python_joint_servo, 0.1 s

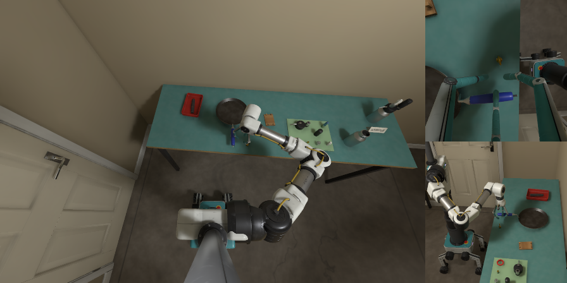R joints 65 49 -70 119 75 -98 -76, 511 -195 930, 0 0 -100, -79 62 0, 41, tips 0 -27 199, 24 13 199, -23 13 199. Torso joints 403. Base. Camera 49 -7 1905, 41 1 -91, 1 -100 0
arm.servo_j([1.130, 0.861, -1.217, 2.085, 1.307, -1.712, -1.321])
arm.gripper.move(0.041)
arm.move_thumb(0.000, -0.027, 0.199)
arm.move_index(0.024, 0.013, 0.199)
arm.move_middle(-0.023, 0.013, 0.199)
torso.move(0.403)
base.move(0.000, 0.000, 0.000)

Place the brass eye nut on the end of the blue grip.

arm.servo_j([1.114, 0.951, -1.249, 2.113, 1.300, -1.648, -1.777])
arm.move_middle(-0.024, 0.013, 0.199)
